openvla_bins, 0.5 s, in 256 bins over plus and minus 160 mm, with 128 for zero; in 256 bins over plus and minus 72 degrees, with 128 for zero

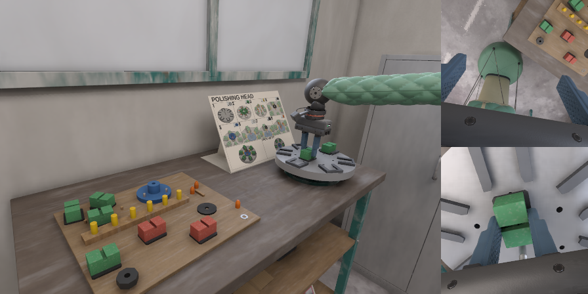R 315 15 894, -4 94 33, -63 -28 73, 32. L -278 -216 190, -4 94 33, 46 -28 85, 110. Camera 401, 4 -94 -33

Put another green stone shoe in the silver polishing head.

125 134 129 128 128 128 46 128 128 128 128 128 128 255
